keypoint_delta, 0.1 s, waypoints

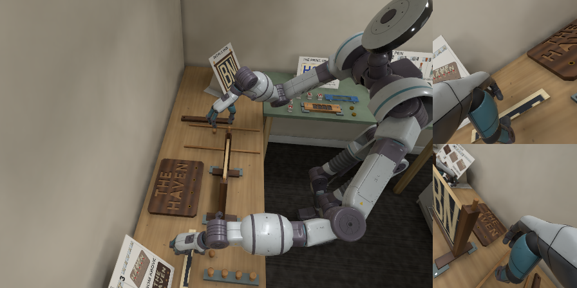R 53 999 1107, 0 100 1, -94 0 -33, 60, tips 21 18 153, 29 98 154, 6 98 154. L -86 1198 530, 0 100 1, 100 0 -8, 28, tips 24 -25 133, 25 -92 135, 8 -54 93. Base. Camera 1994, 2 72 69, 100 -2 0

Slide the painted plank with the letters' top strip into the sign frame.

R500500500504500502496500499t500500500i500500500m500500500 L502504500504500500496500500t500500500i500500500m500500499 B500500500
